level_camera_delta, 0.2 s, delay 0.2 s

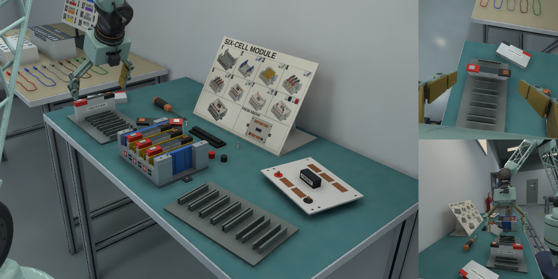R -378 549 1412, -31 88 36, 77 0 64, 166. Camera 668, 0 46 89, 100 0 0

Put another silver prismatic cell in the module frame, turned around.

R470499536502500501500
